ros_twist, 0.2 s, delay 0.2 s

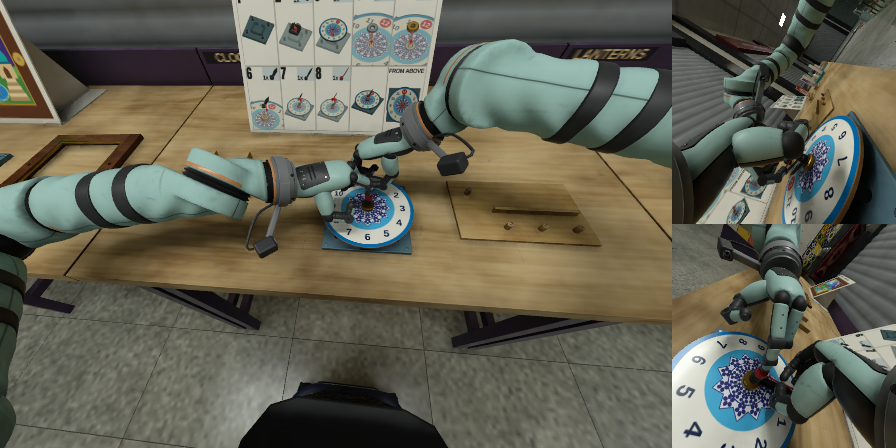R 543 -9 46, -7 8 -99, 29 96 5, 0, tips 14 31 91, 16 48 92, 5 36 62. L 510 9 62, 37 -46 -81, -23 80 -56, 0, tips 46 -40 57, 18 -56 105, 5 -34 53. Base. Camera 265 9 342, 55 8 -83, 10 -99 -4

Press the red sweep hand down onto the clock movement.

right_twist: {linear: {x: -0.001, y: 0.002, z: 0.001}, angular: {x: 0.00, y: 0.00, z: 0.00}}
right_gripper: {position: 0.000}
right_thumb: {thumb_x: 0.000, thumb_y: 0.000, thumb_z: 0.000}
right_index: {index_x: 0.000, index_y: 0.000, index_z: 0.000}
right_middle: {middle_x: 0.000, middle_y: 0.000, middle_z: 0.000}
left_twist: {linear: {x: -0.003, y: 0.001, z: -0.011}, angular: {x: 0.00, y: 0.00, z: 0.00}}
left_gripper: {position: 0.000}
left_thumb: {thumb_x: 0.000, thumb_y: 0.000, thumb_z: 0.000}
left_index: {index_x: -0.001, index_y: 0.011, index_z: 0.002}
left_middle: {middle_x: 0.000, middle_y: 0.000, middle_z: 0.000}
cmd_vel: {linear: {x: 0.000, y: 0.000}, angular: {z: 0.00}}
